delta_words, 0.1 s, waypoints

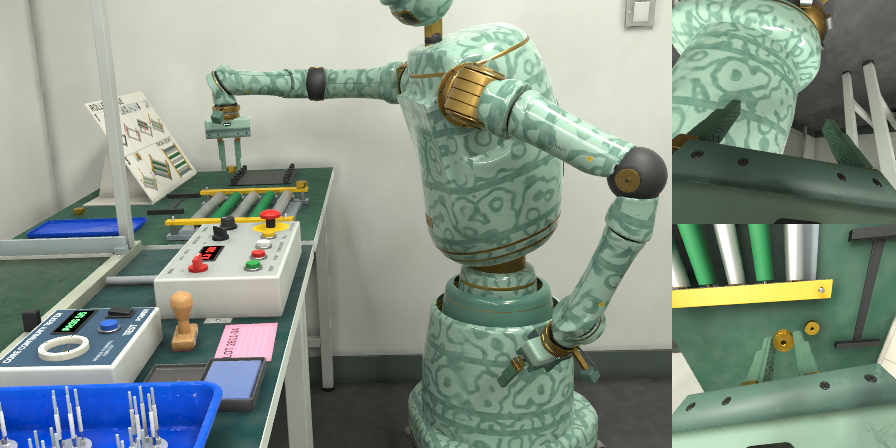R -282 310 1823, 0 100 0, -99 0 -10, 26. L 358 680 1341, -30 78 56, -88 1 -48, 110. Base. Camera 1165, -1 25 97, 100 4 0

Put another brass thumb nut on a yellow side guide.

R left 10 down 1 near 9 ccw 27 close 9 L near 1 B500500500
